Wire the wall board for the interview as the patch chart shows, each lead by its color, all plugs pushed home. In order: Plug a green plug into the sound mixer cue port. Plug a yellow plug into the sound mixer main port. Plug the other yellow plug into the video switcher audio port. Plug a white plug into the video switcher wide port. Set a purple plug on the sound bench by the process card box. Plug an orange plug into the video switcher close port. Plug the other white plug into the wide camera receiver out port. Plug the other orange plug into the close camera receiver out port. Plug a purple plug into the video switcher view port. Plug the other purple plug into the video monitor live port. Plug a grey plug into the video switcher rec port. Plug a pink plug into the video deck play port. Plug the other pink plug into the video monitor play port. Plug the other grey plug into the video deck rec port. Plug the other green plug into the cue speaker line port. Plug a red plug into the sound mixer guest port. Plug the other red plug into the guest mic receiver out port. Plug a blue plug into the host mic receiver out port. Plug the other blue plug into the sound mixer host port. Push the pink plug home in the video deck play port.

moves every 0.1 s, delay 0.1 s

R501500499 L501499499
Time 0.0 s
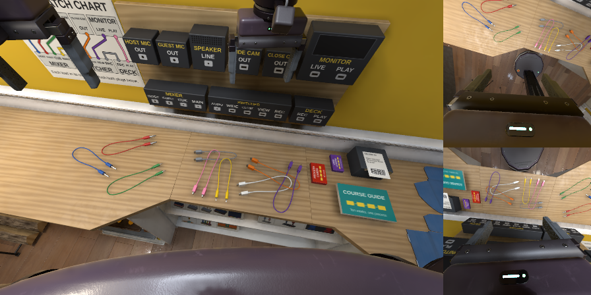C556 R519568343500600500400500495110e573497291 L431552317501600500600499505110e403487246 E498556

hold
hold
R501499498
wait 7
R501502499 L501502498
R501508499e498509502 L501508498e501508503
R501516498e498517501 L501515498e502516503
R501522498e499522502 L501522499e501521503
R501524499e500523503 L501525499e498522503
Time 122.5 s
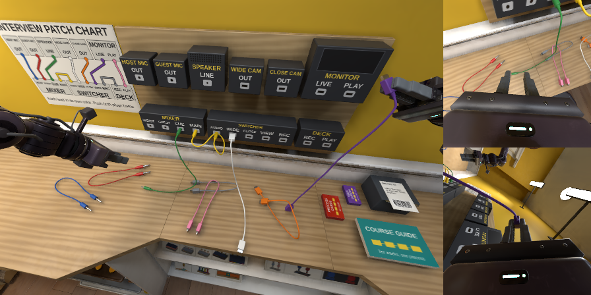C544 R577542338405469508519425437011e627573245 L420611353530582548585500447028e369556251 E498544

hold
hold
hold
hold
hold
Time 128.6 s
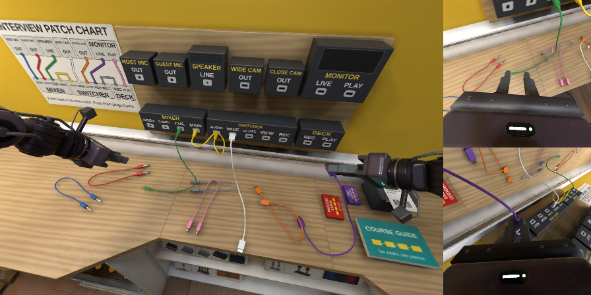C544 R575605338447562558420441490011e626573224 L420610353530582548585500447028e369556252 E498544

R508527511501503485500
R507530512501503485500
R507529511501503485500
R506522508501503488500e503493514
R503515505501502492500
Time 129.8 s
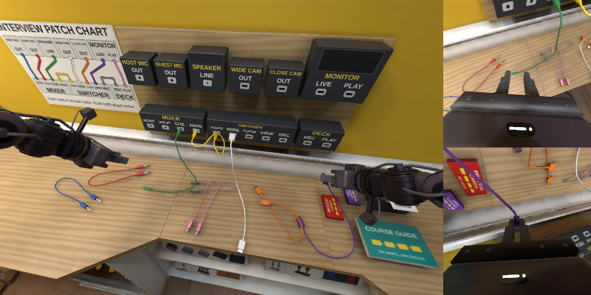C544 R581625346477574563404474495011e628568234 L420611353530582548585500447028e369556252 E498544

hold
R500499499
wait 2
Re499506501
Re498513500
Re496517500
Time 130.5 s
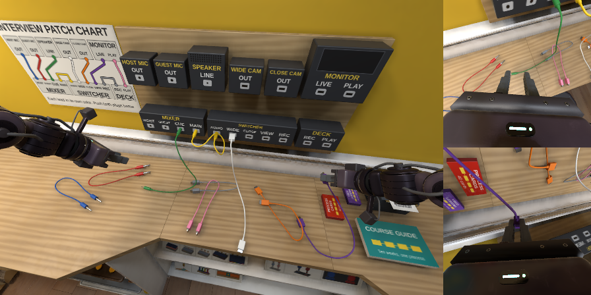C544 R581625346476574563404474495011e628569234 L420611353530582548585500447028e369556252 E498544

Re495521500
Re493523501
Re491526501
Re490527502
Re488529503
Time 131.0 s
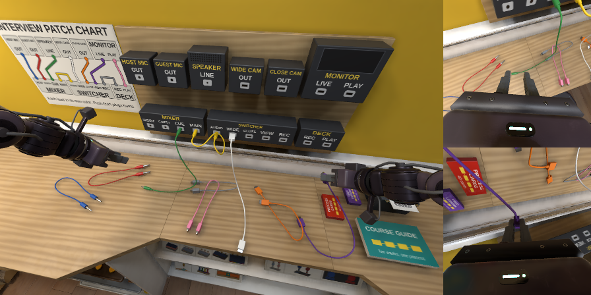C544 R581625346477574563404474495011e624582233 L420610353530582548585500447028e369556252 E498544

Re488524504
hold
hold
hold
R498504501501499498500
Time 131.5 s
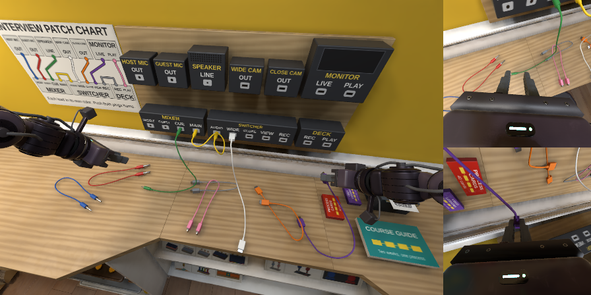C544 R581625346477574563404474495011e620591234 L420610353530582548585500447028e369556252 E498544

R497509503501498497500
R496515505501496495500
R494520507501495493500
R493521508501494493500
R493520507501494493500
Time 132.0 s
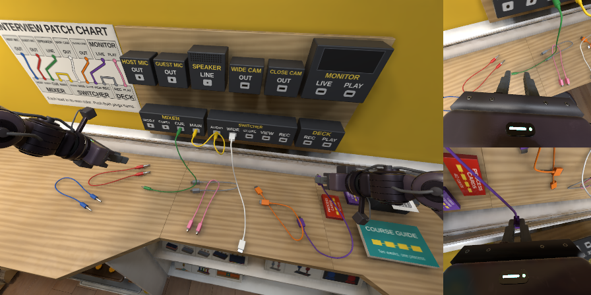C544 R578632349479575563402481489011e620591236 L420610353530582548585500447028e369556252 E498544

R494520507501494493500
R493521507501495493500
R493522508502496494500
R493522507502496496500
R494522506501496497500
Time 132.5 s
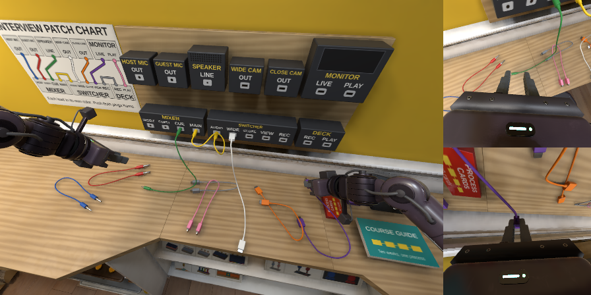C544 R575644354482576562402494479011e618594241 L420610353530582548585500447028e369556251 E498544

R494522506500497497500
R494522506501497498500
R494521506501497498500
R495516504501498498500
R497510503
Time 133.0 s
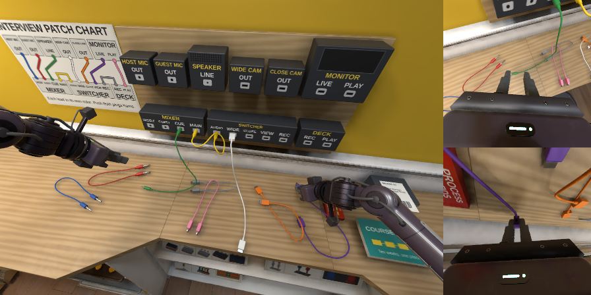C544 R571657358482577562404499472011e614600244 L420610353530582548585500447028e369556251 E498544

R499505501500499500500
hold
hold
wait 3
R501499498
hold
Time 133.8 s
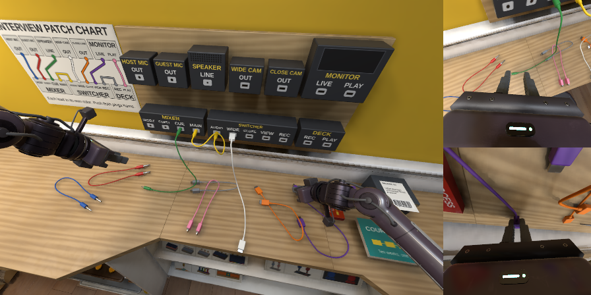C544 R570660359482577562404500471011e612601245 L420610353530582548585500447028e369556251 E498544

hold
hold
R500501499
R500503499
R500503499
R501503499
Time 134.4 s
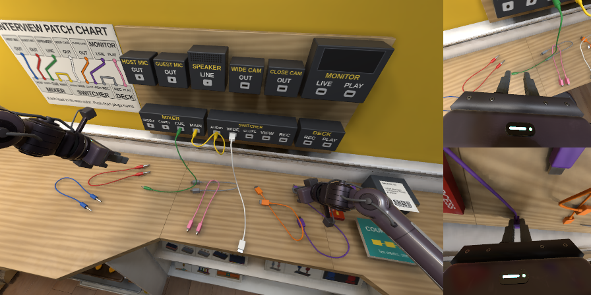C544 R571660358482577561404500471011e612601245 L420610353530582548585500447028e369556251 E498544

R501503499
R500503499
R500502499
hold
hold
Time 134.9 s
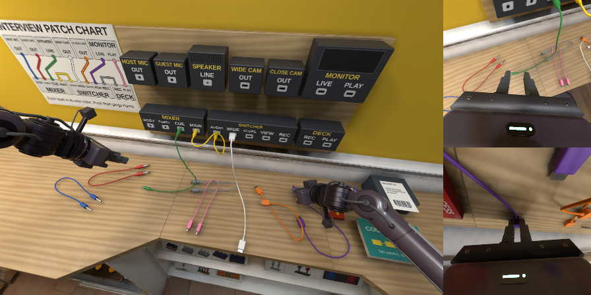C544 R571662358482577562404500471011e612602244 L420610353530582548585500447028e369556251 E498544

hold
R500499499500500500517
hold
hold
hold
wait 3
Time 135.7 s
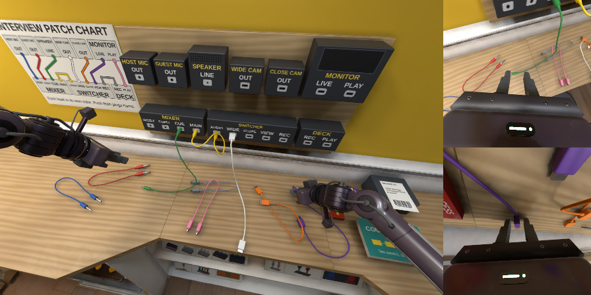C544 R571662358482577561404500471028e612602244 L420610353530582548585500447028e369556251 E498544

hold
R500494497
R500487496
R501479495500500500505
R498474494500499500504
R489478496500496500500
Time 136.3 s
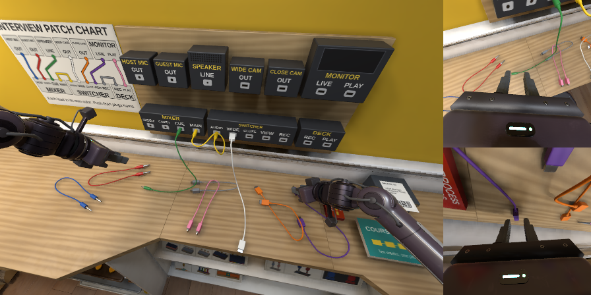C544 R571655357482577561404500471028e614600244 L420610353530582548585500447028e369556251 E498544

R479486498499493499505
R472491499498492499500
R469494499498491500500
R469497500499492500500
R469501500499493500500
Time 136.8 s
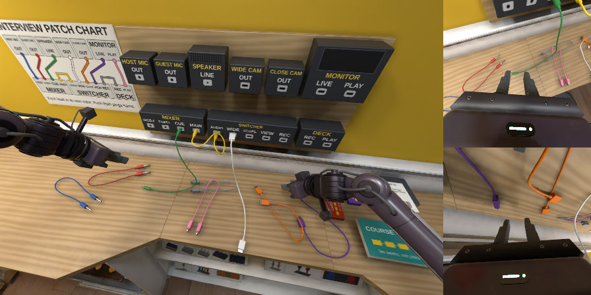C544 R557650356474578557409500458032e612601249 L420611353530582548585500447028e370556251 E498544

R470505500
R472508501
R472509501
R473509500
R479507500500500500504
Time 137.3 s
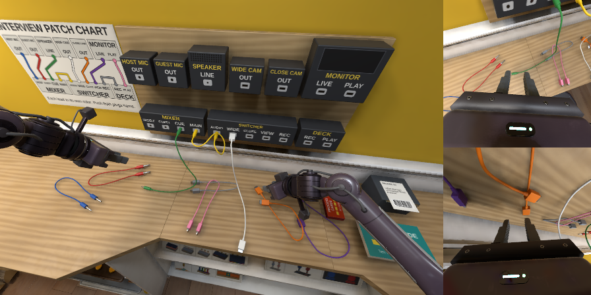C544 R541653357472579555411500454033e605607255 L420610353530582548585500447028e370556251 E498544

R486505500
R494502500
R499501499
R501500499500500500504
R500499499500500500497
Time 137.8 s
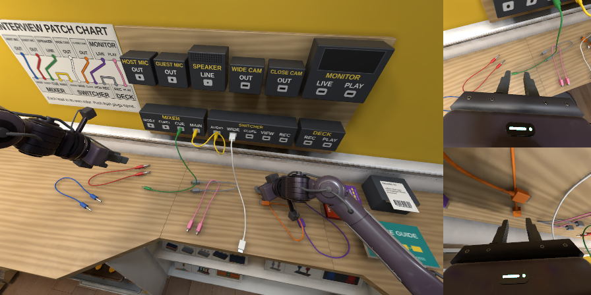C544 R536656357472579554411500454037e601610257 L420610353530582548585500447028e370556251 E498544

R500499499
hold
R501499499501500500507
R501499499
hold
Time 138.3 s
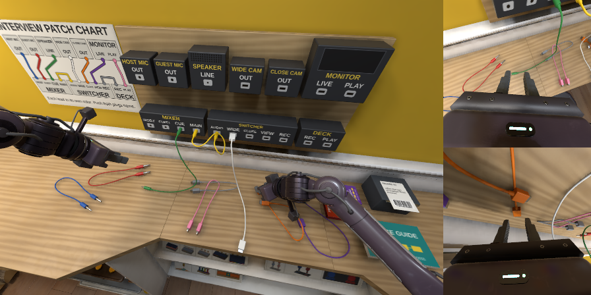C544 R536655357472579555411501454034e601610257 L420611353530582548585500447028e370556251 E498544

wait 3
R501500500
hold
R501499499
hold
hold
R500501499
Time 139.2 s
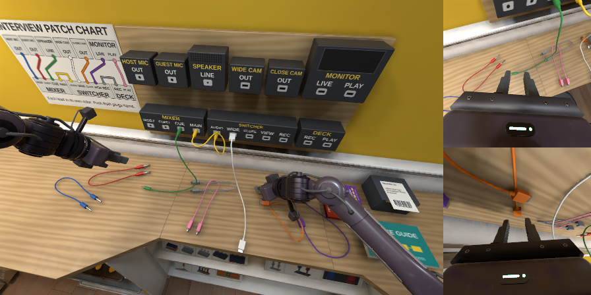C544 R536656357472579555411501454034e601610257 L420610353530582548585500447028e370556251 E498544

R500503500
R500505500
R499504501500500501500
R499504501499500501503
R500504501
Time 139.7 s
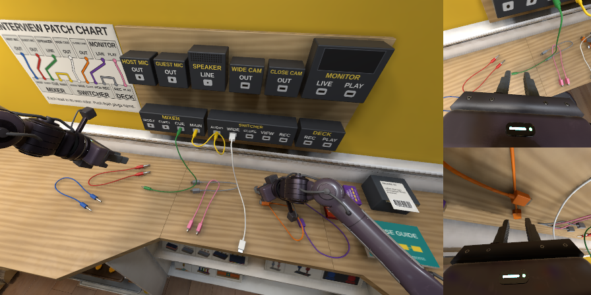C544 R535658358471579555411500454034e600610257 L420610353530582548585500447028e370556251 E498544

R500504501
R499504501
R499505500500500500496
R500505500
R500504500
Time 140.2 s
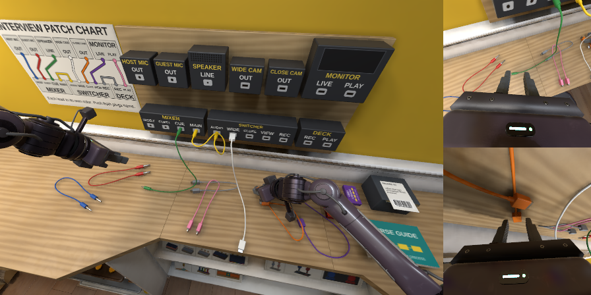C544 R535661359471579554411500454037e599611258 L421611353530582548585500447028e370556251 E498544

R500502500500500500506
R501502499
R501502499
hold
hold
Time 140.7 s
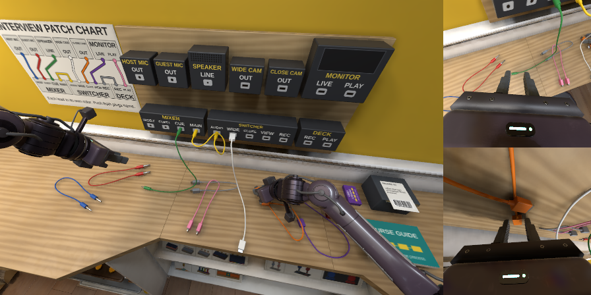C544 R535662359472579554411500454033e599611258 L420611353530582548585500447028e370556251 E498544

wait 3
R501500499501500500493
R500501499
R500501499
hold
hold
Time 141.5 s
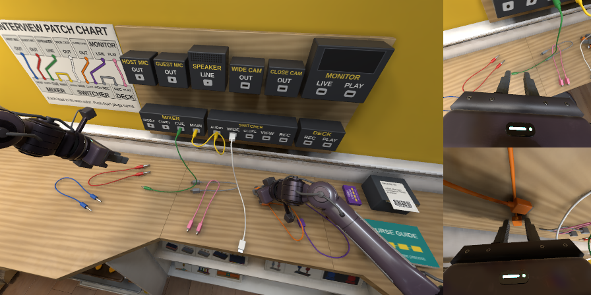C544 R535663359472579555411500454031e599611257 L420610353530582548585500447028e370556251 E498544

hold
hold
hold
R501499499500500500474
hold
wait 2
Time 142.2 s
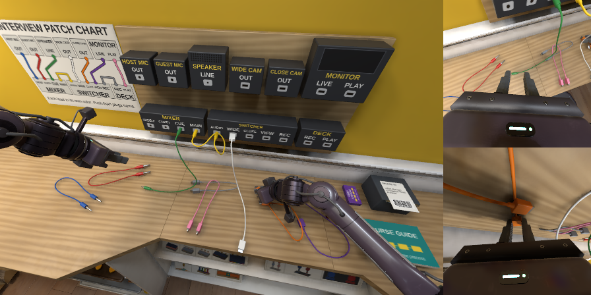C544 R535663359472579554411500454019e599611257 L420611353530582548585500447028e370556251 E498544

hold
hold
R500494498500501500500
R499488497500503500500
R498481497500505500500
R496474496500507500500
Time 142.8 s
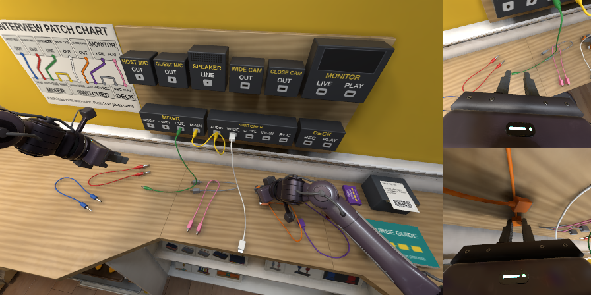C544 R534660359473579555410500456019e599611257 L420611353530582548585500447028e370556251 E498544

R494470495500508500500
R493470495500509500500
R493471495500510500500
R493471495500510500500e481508514
R493472495500509500500
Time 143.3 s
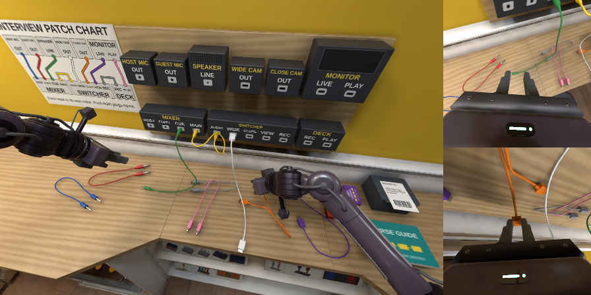C544 R531645357482579559404500471019e594614260 L420611353530582548585500447028e370556251 E498544

R494473495499509500500
R495479496499508500500
R494482499501505500500e456514506
R496485499501504500500e436522488
R498489496499504500500e433519482
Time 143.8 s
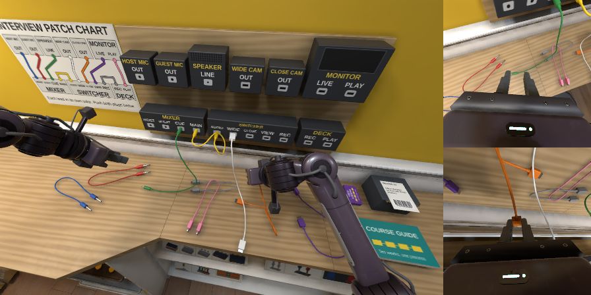C544 R528632355490578561401500485019e576621265 L421610353530582548585500447028e370556251 E498544

R498488495499505500500
R496479498500508499500e460501498
R494474501500510499500e470498504
R493471504500510500500e485495511
R493471506500510500500
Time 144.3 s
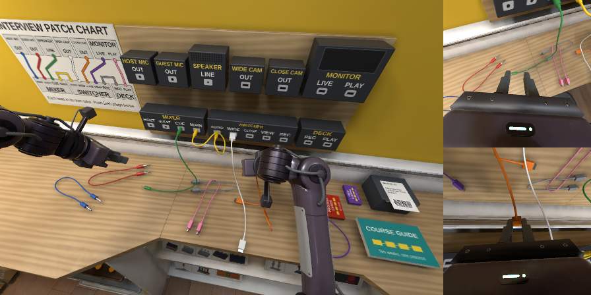C544 R525622355498579561400500498019e547625260 L421610353530582548585500447028e370556252 E498544

R493472506500510500500
R493474509501509500500e499490524
R494478515501506500500
R497484519500504500500
R498490518
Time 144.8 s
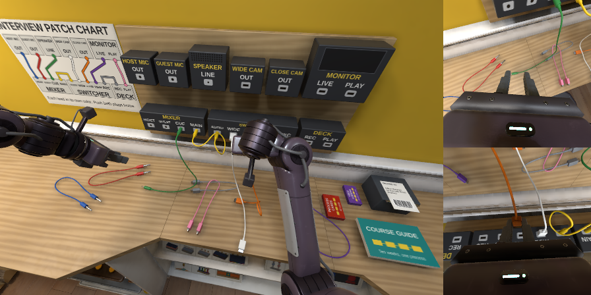C544 R521608360509579561401500514019e543620271 L421610353530582548585500447028e370556251 E498544

R500495512
R501497505
hold
hold
hold
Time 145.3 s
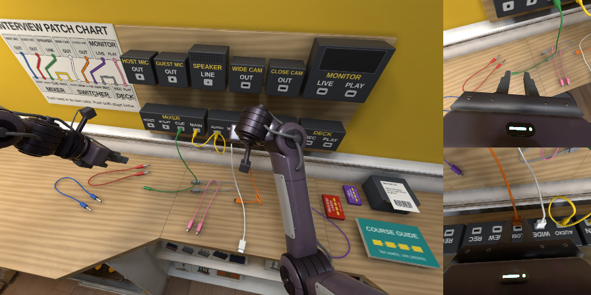C544 R520605366510579560401500516019e543617277 L421610353530582548585500447028e370556251 E498544

R501500499
hold
hold
hold
hold
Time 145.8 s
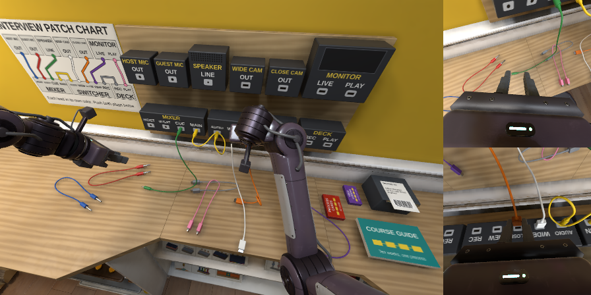C544 R520606366510579560401500516019e544617277 L421610353530582548585500447028e370556251 E498544

hold
R501499500
R501499502
R502499503
R502498502
R502498502501501500500
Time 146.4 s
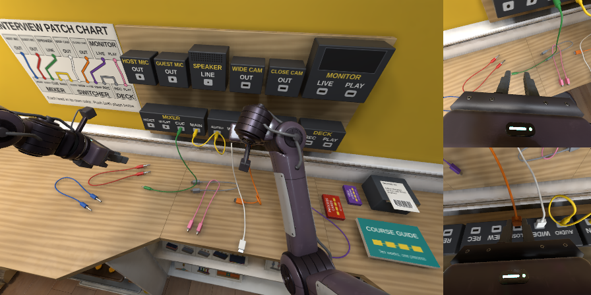C544 R520606367510579560401500516019e544617278 L421610353530582548585500447028e370556251 E498544

R502499503
R502499503
R502499502
R502499501
R501499501
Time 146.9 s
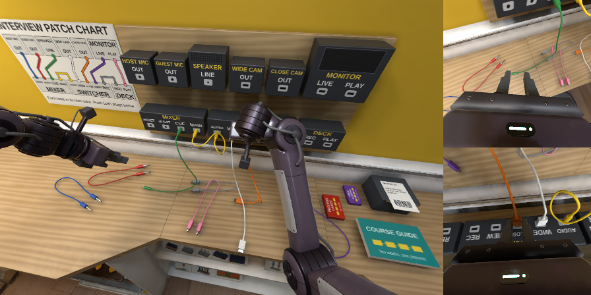C544 R521605369510579561401500517019e545616279 L421610353530582548585500447028e370556251 E498544

R501498501
R501499501
R501498501
R501498501
R502498501
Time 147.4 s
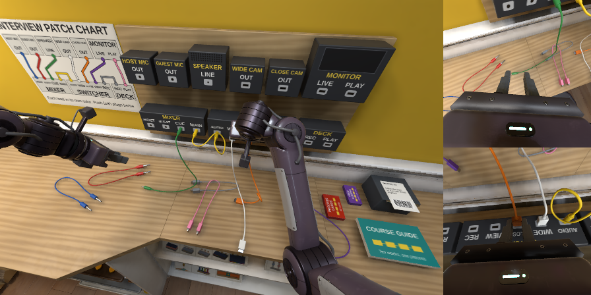C544 R521605370510579560401500517019e545615280 L421610353530582548585500447028e370556251 E498544

R501499499500500500500
hold
R501499499501500500500
hold
hold
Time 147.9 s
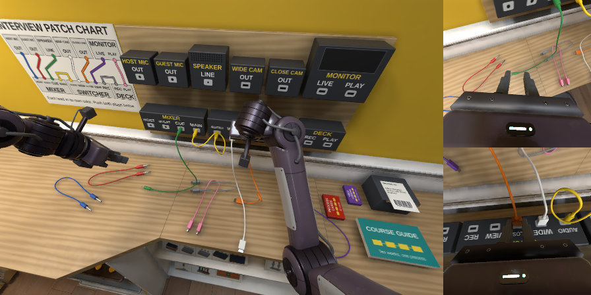C544 R521605370510579560401500517019e545615280 L421610353530582548585500447028e370556251 E498544

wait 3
R502498500
R502499501
R502499502
R502499503
R502499504
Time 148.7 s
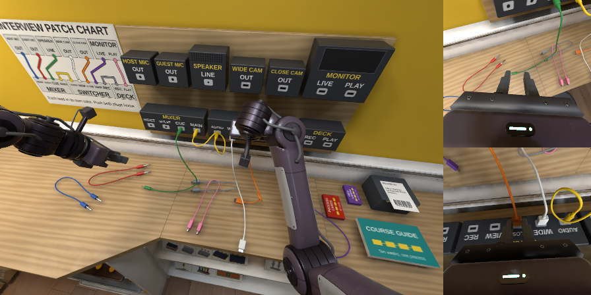C544 R521605371510579560401500517019e546615281 L421610353530582548585500447028e370556252 E498544

hold
R502499504
R502499505
R502499505
R502499504
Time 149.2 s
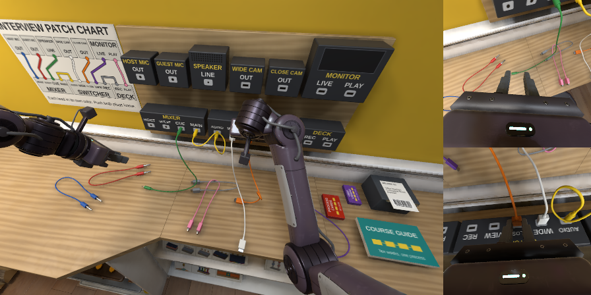C544 R521605372510579560401500517019e546614282 L421610353530582548585500447028e370556252 E498544

R502499504
R502499504
R503499505
R503499506
R503499507
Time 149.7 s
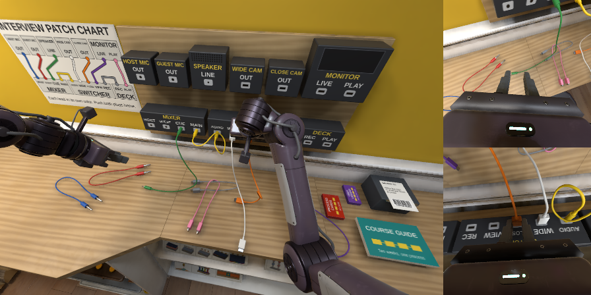C544 R521605373510580559401500517019e546614283 L421610354530582549585500447028e370556253 E498544

hold
R502500501501500500500
hold
hold
hold
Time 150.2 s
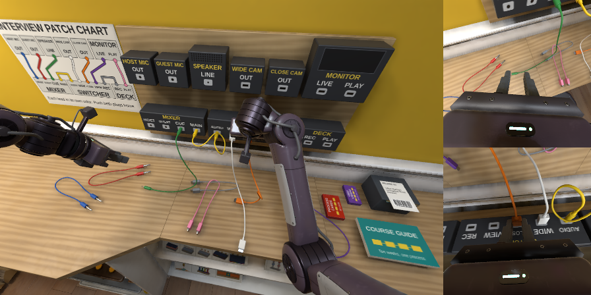C544 R521605373510580559401500516019e545614282 L421610354530582548585500447028e370556252 E498544

hold
hold
R501499500502500500500
R501499499
R501499498
R501499496
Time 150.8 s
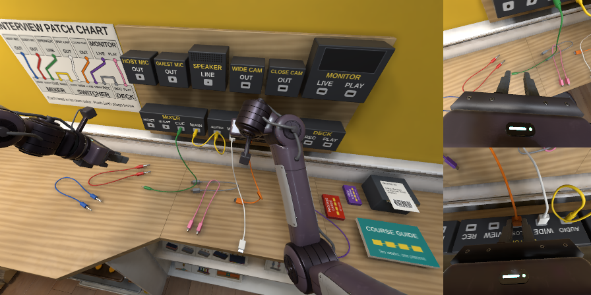C544 R521605372510579560401500516019e546614281 L421610353530582548585500447028e370556252 E498544

R501499496501501500500
hold
hold
hold
R501499498500500500500
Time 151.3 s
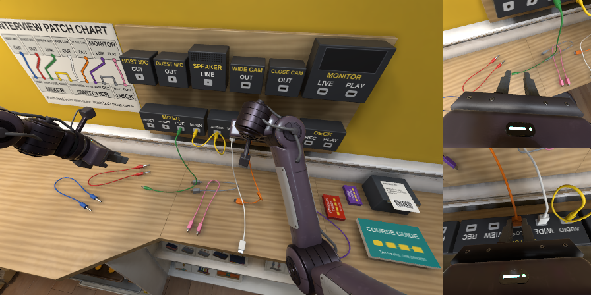C544 R521605371511578561401500517019e547615280 L421610353530582548585500447028e370556250 E498544

hold
hold
hold
R501499499
hold
hold
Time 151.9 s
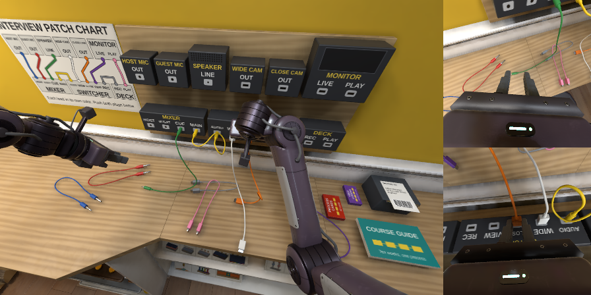C544 R521605372511578561401500517019e547615281 L421610353530582548585500447028e370556251 E498544

hold
R501499499500500500514
hold
hold
hold
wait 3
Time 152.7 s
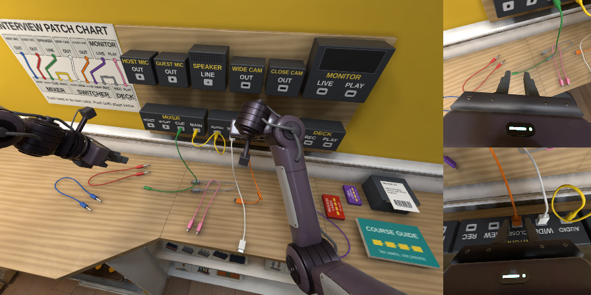C544 R521605372511578561401500517033e547615281 L421610353530582548585500447028e370556251 E498544

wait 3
R502500498
R502500497
hold
hold
R501498498
R500493493
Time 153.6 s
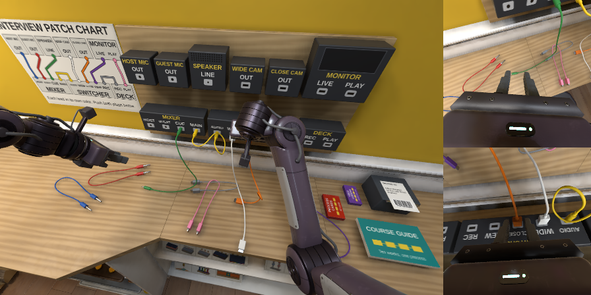C544 R521606372511578561401500517033e547615281 L421610353530582548585500447028e370556251 E498544

R500488487
R505484481500498500500e488504491
R513484478500497500503e493507487
R523492480500496500500e501510483
R530502484500494500500e502512480
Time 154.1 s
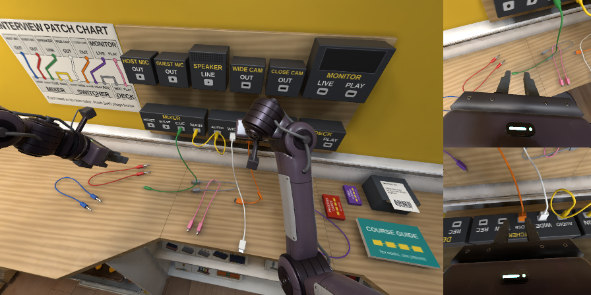C544 R525599363508578562401500513033e543617276 L421610353530582548585500447028e370556251 E498544

R533507486500493500500e501512478
R531507487500494500495e501510479
R519503491
R507501496500499500500
R501500499
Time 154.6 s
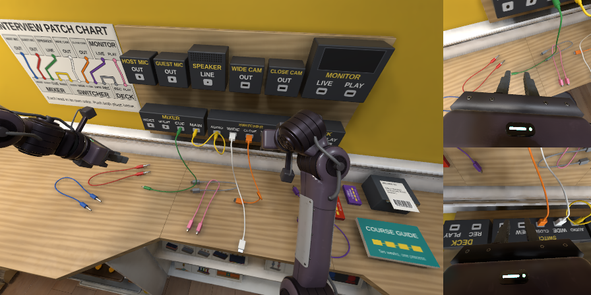C544 R538602358502578562400500504031e542622266 L421610353530582548585500447028e370556252 E498544

hold
hold
hold
hold
hold
R505502500504500500503
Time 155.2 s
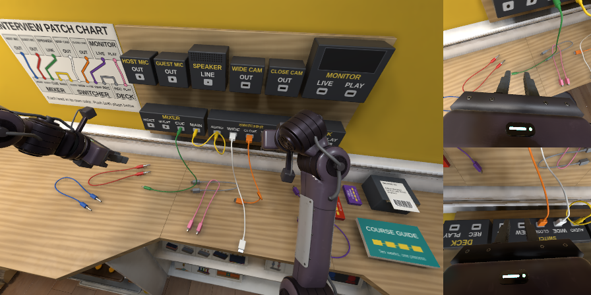C544 R538602358502579562400500504031e542622265 L421610353530582548585500447028e370556251 E498544

R509504502508500500500
R515506503513500499500
R518507503516500499500
R517508503514500500500
R513506502511499500500
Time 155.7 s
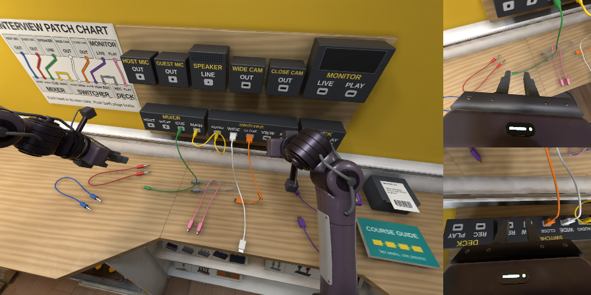C544 R543604359504566575400501504034e561626257 L421610353530582548585500447028e370556251 E498544

R510505502510499500500e586471486
R509507500509496500500
R509511494506490500503
R506511490504485500500e520490473
R502510487501482499500
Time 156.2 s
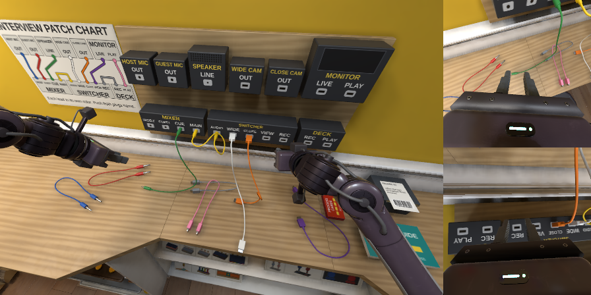C544 R548609360498553585400500497034e598614247 L420610353530582548585500447028e369556251 E498544

R501509486499482499500
R500510486498482500495
R500511486497482499500
R500510486497482499500
R500509485498482499500
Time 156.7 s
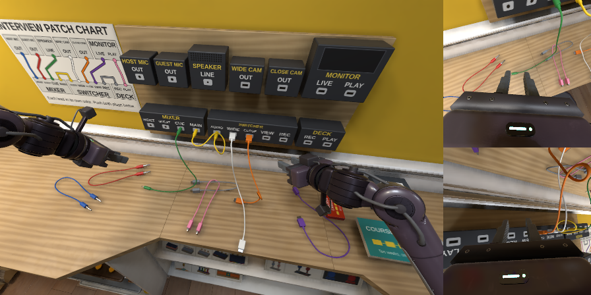C544 R549615353470554579407501464032e604610238 L420610353530582548585500447028e370556252 E498544

R500510484498482499500
R501510484498483499500
R501509485498483499500
R500508484498482499500
R497508483498482498500
